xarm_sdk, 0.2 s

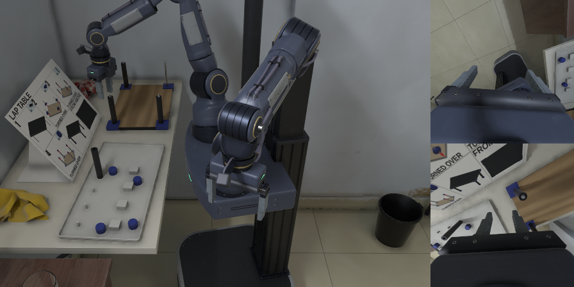R 433 -285 195, 4 -3 -100, -57 -82 0, 44. L 124 448 268, 0 0 -100, 78 -62 0, 110. Base. Camera 302 1082 918, -16 -79 -59, -98 20 0
right.set_servo_cartesian([432.7, -285.4, 194.7, 179.8, -2.7, -34.6])
right.set_gripper_position(341)
left.set_servo_cartesian([123.8, 448.2, 268.0, 179.8, -0.1, 51.5])
left.set_gripper_position(850)
base.move(0.0, 0.0, 0.0)

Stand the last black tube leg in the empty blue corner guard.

right.set_servo_cartesian([444.7, -218.8, 189.5, 180.0, -0.4, -35.1])
right.set_gripper_position(325)
left.set_servo_cartesian([123.9, 448.4, 267.9, 179.8, -0.1, 51.5])
base.move(0.2, 0.1, 0.0)
